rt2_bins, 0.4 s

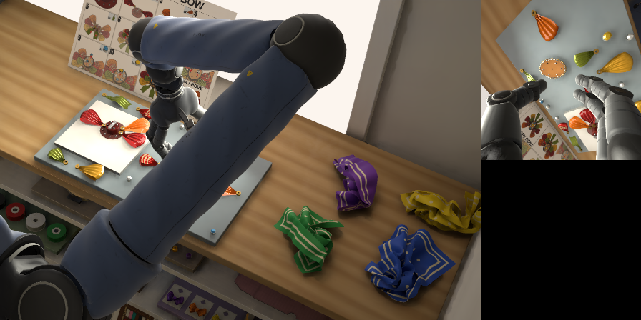R 678 -111 101, 18 -10 -98, -80 57 -20, 51, tips 0 -38 177, 15 36 178, -15 36 178. Camera -436 -730 1416, 63 27 -73, 47 -88 8

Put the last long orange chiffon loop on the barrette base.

0 125 104 129 130 141 186 171 128 128 128 128 128 128 128 128 128
